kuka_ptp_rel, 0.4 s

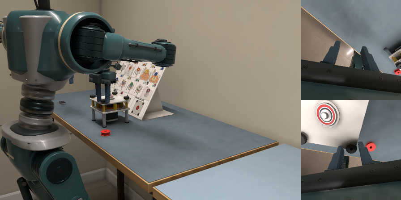R joints 80 4 -92 110 -100 90 91, 294 64 124, 0 1 -100, 26 -97 0, 35. L joints 66 95 -70 132 89 -85 -123, 296 374 162, 0 0 -100, 34 -94 0, 50. Torso joints 471. Base. Camera -480 -1050 455, 67 71 -24, 73 -69 0

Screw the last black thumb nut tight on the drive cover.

R: PTP_REL {A1 2.22, A2 -0.13, A3 -1.81, A4 -0.17, A5 1.75, A6 -2.27, A7 -43.31}
